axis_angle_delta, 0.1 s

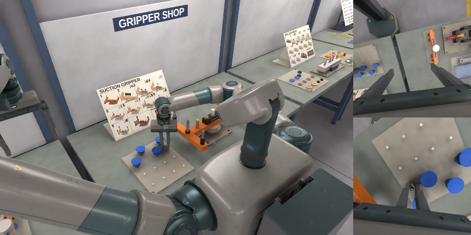R 604 -56 23, 0 0 -100, 57 82 0, 19. L 544 472 375, 0 0 -100, 0 100 0, 128. Base. Camera -194 397 887, 67 -44 -59, -56 -83 -2

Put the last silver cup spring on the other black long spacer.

right position: -0.1 0.1 1.0; gripper: 0.0
left position: 0.0 0.0 0.0; rotation: 1.00 -0.07 0.01 0.1
base: 0.0 0.0 0.0
